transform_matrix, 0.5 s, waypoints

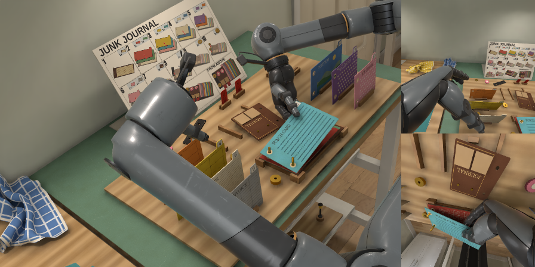R 434 -9 880, -76 64 -15, 6 -16 -99, 3, tips 17 38 123, 24 58 125, 6 57 124, -13 55 120. L 503 377 1087, -2 -61 -79, -98 -12 12, 96, tips 17 13 122, 29 -106 123, 6 -107 125, -18 -107 121. Base. Camera 58 865 1581, 49 -63 -61, -84 -52 -14
right matrix: 0.650 0.059 -0.757 0.434 0.755 -0.159 0.636 -0.009 -0.083 -0.985 -0.148 0.880; gripper: 0.003; thumb: 0.017 0.038 0.123; index: 0.024 0.058 0.125; middle: 0.006 0.057 0.124; ring: -0.013 0.055 0.120
left matrix: 0.172 -0.985 -0.020 0.503 -0.784 -0.124 -0.608 0.377 0.597 0.120 -0.793 1.087; gripper: 0.096; thumb: 0.017 0.013 0.122; index: 0.029 -0.106 0.123; middle: 0.006 -0.107 0.125; ring: -0.018 -0.107 0.121
base: 0.000 0.000 0.000

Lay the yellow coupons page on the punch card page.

right matrix: 0.650 0.059 -0.757 0.440 0.755 -0.159 0.636 -0.015 -0.083 -0.986 -0.148 0.881; gripper: 0.011; thumb: 0.017 0.033 0.123; index: 0.024 0.060 0.125; middle: 0.006 0.060 0.124; ring: -0.013 0.061 0.120
left matrix: 0.172 -0.985 -0.020 0.503 -0.784 -0.124 -0.608 0.377 0.597 0.120 -0.794 1.087
